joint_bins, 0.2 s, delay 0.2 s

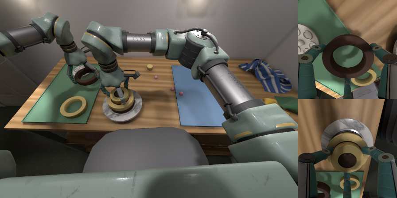R joints 93 -4 -84 91 -127 118 90, 413 116 119, 0 0 -100, -82 57 0, 78, tips 0 -47 146, 41 24 146, -41 23 147. L joints 101 43 -105 77 -112 101 -104, 581 320 94, 0 -1 -100, -26 -97 0, 119, tips 0 69 147, 57 -33 147, -58 -33 147. Torso joints 304. Base. Camera 100 -1 509, 58 -3 -81, -5 -100 0

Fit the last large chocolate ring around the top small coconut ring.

133 128 130 127 131 131 126 160 128 124 128 131 130 128 125 130 128 128 128 128 128 128 128 128 185 128 128 128 128 128 128 128 128 128 128 128 128 128
